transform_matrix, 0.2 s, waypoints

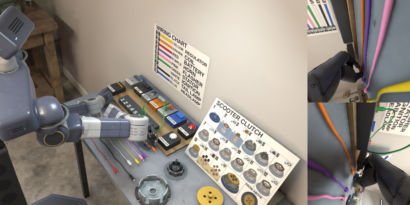R 508 -208 28, -4 -84 -54, 100 -7 4, 7, tips 15 31 124, 16 63 126, 7 44 74, -10 40 66, -21 39 60. L 482 243 10, 4 84 -54, -100 1 -6, 0, tips 14 -36 124, 16 -57 126, 6 -45 63, -10 -43 56, -22 -42 51. Base. Camera -101 -1022 1114, 46 62 -63, 82 -57 4
right matrix: 0.076 0.996 -0.039 0.508 0.539 -0.074 -0.839 -0.208 -0.839 0.043 -0.543 0.028; gripper: 0.007; thumb: 0.015 0.031 0.124; index: 0.016 0.063 0.126; middle: 0.007 0.044 0.074; ring: -0.010 0.040 0.066; little: -0.021 0.039 0.060
left matrix: 0.040 -0.998 0.042 0.482 -0.537 0.014 0.844 0.243 -0.843 -0.056 -0.535 0.010; gripper: 0.000; thumb: 0.014 -0.036 0.124; index: 0.016 -0.057 0.126; middle: 0.006 -0.045 0.063; ring: -0.010 -0.043 0.056; little: -0.022 -0.042 0.051
base: 0.000 0.000 0.000

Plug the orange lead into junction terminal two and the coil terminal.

right matrix: 0.070 0.997 -0.033 0.507 0.540 -0.066 -0.839 -0.207 -0.839 0.041 -0.543 0.021; little: -0.021 0.039 0.059
left matrix: 0.039 -0.998 0.041 0.481 -0.538 0.014 0.843 0.243 -0.842 -0.055 -0.536 0.010; thumb: 0.016 -0.051 0.120; index: 0.019 -0.040 0.119; little: -0.021 -0.041 0.051
